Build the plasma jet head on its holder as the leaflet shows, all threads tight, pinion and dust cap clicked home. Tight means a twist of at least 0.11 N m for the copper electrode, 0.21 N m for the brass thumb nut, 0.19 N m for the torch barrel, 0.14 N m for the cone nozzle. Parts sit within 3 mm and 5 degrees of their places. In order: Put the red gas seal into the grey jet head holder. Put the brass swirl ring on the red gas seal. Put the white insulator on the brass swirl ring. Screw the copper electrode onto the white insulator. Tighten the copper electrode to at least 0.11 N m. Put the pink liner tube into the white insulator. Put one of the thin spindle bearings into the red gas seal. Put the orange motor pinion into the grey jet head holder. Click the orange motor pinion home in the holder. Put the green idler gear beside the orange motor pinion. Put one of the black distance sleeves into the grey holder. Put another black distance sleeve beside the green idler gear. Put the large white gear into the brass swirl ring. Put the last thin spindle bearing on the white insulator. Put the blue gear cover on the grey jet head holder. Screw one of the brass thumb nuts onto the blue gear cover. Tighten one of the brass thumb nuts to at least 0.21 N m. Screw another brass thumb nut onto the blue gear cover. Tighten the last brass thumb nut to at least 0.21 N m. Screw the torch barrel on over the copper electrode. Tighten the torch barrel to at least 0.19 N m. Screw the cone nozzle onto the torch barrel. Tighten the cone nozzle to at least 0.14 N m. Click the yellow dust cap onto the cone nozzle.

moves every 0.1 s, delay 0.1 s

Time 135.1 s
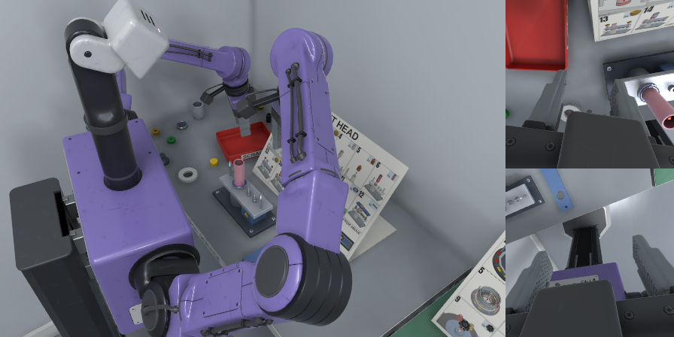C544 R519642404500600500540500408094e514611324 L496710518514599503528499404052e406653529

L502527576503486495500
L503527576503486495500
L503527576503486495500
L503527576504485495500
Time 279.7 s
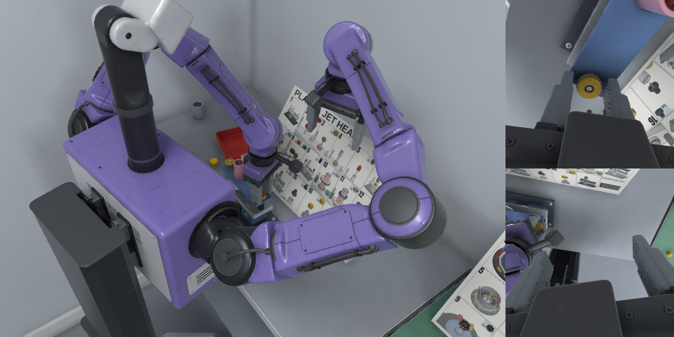C544 R544657440500600500582500443094e557625361 L507719455500600499557501582037e450604469

hold
L500500499500500500463
hold
hold
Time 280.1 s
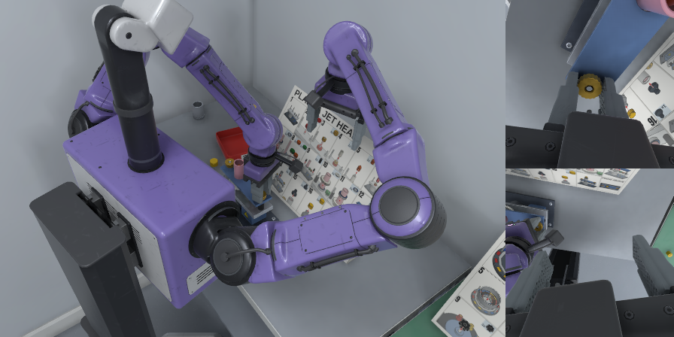C544 R544657440500600500582500443094e557626361 L507719455500600499557501582027e450604469

hold
L500500500500504500500
L500500500500523499500
L500500500500546499500e501506526
L500500500500563499500
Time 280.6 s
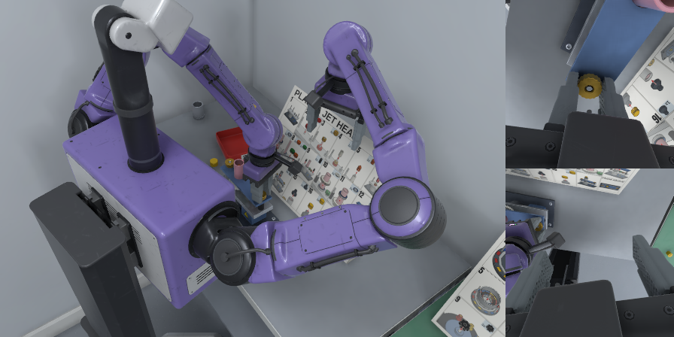C544 R544657440500600500582500443094e557625361 L507719455500600500572501569027e450605472

L500500501500571499500e501514542
L500500501500574499500
L500500501500575499500e501521545
L500500501500575500500
